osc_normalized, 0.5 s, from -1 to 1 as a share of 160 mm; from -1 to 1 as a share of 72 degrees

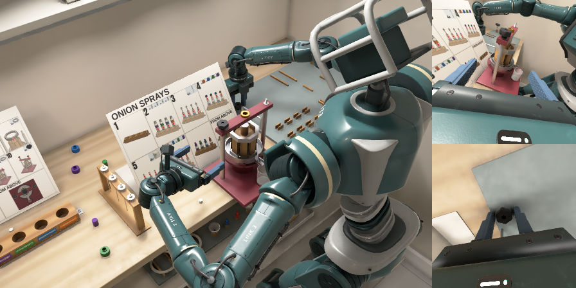R 615 -104 29, 0 0 -100, -7 -100 0, 41. L 327 282 203, 25 -95 -21, -97 -25 0, 109. Base. Camera -398 806 1057, 58 -46 -67, -64 -77 -3

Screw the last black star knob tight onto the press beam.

[0.000, 0.000, 0.000, 0.000, 0.000, 0.000, 0.38, 0.000, 0.000, 0.000, 0.000, 0.000, 0.000, -0.97, 0.000, 0.000, 0.000]
